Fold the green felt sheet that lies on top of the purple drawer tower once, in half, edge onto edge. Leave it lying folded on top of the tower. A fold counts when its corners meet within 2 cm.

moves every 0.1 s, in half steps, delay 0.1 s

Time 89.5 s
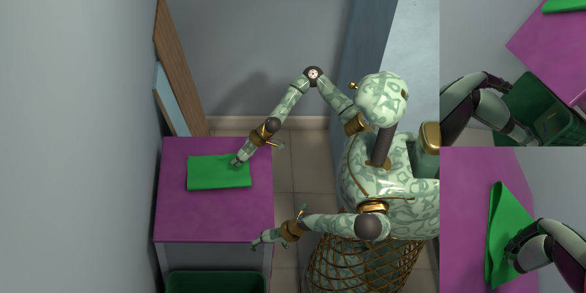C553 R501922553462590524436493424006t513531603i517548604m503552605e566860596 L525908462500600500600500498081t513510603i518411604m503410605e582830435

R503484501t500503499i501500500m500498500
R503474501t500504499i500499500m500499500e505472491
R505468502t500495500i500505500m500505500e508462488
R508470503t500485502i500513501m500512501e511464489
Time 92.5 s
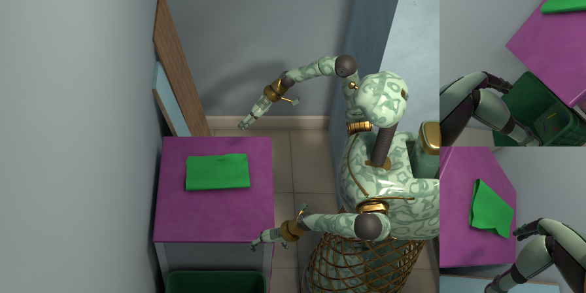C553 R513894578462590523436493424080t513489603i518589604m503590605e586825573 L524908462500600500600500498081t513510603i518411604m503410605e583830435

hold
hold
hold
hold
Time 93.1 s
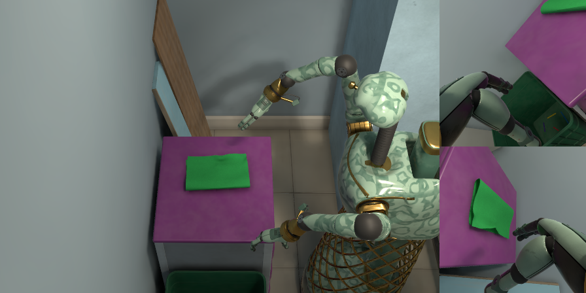C553 R513894578462590523436493424080t513489603i518589604m503590605e585825573 L524908462500600500600500498081t513510603i518411604m503410605e583830435

hold
hold
hold
hold
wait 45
done
